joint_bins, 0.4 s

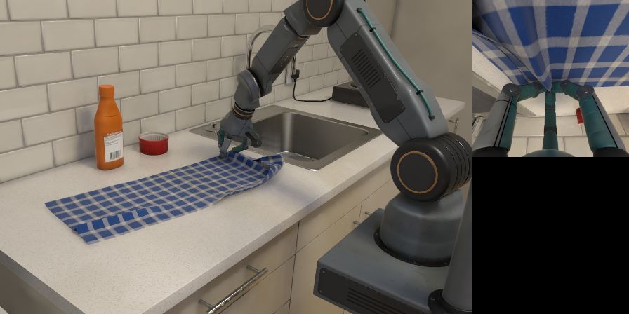R joints 11 40 100 -3 18 -67, 660 -118 930, 40 -7 -91, 61 76 21, 3, tips 0 -12 144, 7 5 143, -7 4 143. Torso joints 536. Camera -139 882 1412, 56 -74 -36, -78 -62 5

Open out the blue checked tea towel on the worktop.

128 128 130 128 126 129 0 128 128 128 128 128 128 128 128 128 128
